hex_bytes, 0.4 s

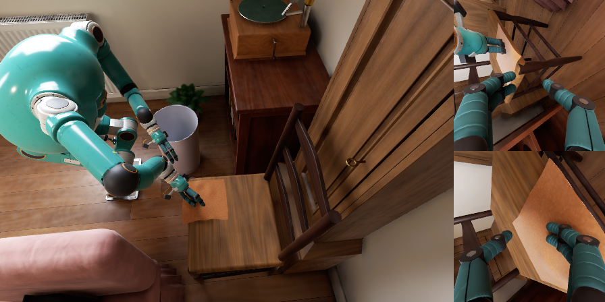R -119 1007 398, 63 64 -44, -51 77 39, 55, tips 0 -37 146, 12 35 146, -12 36 146. L -252 1005 612, 51 58 -63, -35 81 47, 44, tips 0 31 145, 12 -30 147, -12 -30 147. Camera 1502, 0 84 55, 100 0 0

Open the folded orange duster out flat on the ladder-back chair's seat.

80978D79380080080080B8008008008007FB8028007EE805800800800800800800A75800800800800800800800800800
